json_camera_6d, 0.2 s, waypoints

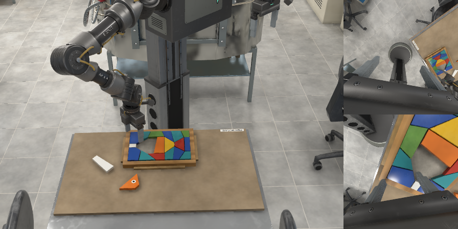R -155 80 1733, 2 79 61, 64 46 -62, 81. L 354 -331 1621, 2 79 61, -75 42 -51, 110. Base. Camera 1172, -2 -79 -61
{"right": {"position": [-0.155, 0.080, 1.733], "rotation": [0.766, -0.404, 0.499, 0.642, 0.456, -0.616], "gripper": 0.081}, "left": {"position": [0.354, -0.331, 1.621], "rotation": [0.661, 0.445, -0.604, -0.750, 0.418, -0.513], "gripper": 0.110}, "base": [0.000, 0.000, 0.000]}

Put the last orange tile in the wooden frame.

{"right": {"position": [-0.154, 0.088, 1.712], "rotation": [0.755, -0.412, 0.510, 0.655, 0.449, -0.608], "gripper": 0.060}, "left": {"position": [0.354, -0.332, 1.621], "rotation": [0.661, 0.445, -0.604, -0.750, 0.418, -0.513], "gripper": 0.110}, "base": [0.000, 0.000, 0.000]}
